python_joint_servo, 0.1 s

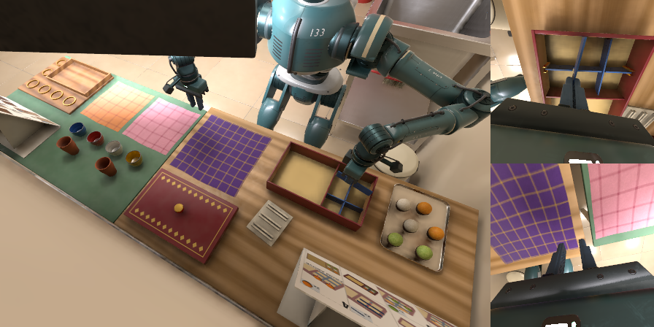R joints 88 65 -82 121 93 -96 56, 382 -265 122, 0 0 -100, 0 -100 0, 26. L joints 67 75 -69 119 84 -92 123, 379 333 70, 0 0 -100, 98 -17 0, 2. Torso joints 305. Base. Camera 860 268 785, -44 -31 -85, -51 86 -5
right.servo_j([1.544, 1.134, -1.435, 2.112, 1.617, -1.672, 0.980])
right.gripper.move(0.026)
left.servo_j([1.174, 1.301, -1.196, 2.075, 1.471, -1.612, 2.148])
left.gripper.move(0.002)
torso.move(0.305)
base.move(0.000, 0.000, 0.000)

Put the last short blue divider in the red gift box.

right.servo_j([1.545, 1.134, -1.434, 2.112, 1.619, -1.674, 0.980])
left.servo_j([1.214, 1.301, -1.241, 2.072, 1.477, -1.602, 2.237])
left.gripper.move(0.000)
torso.move(0.304)
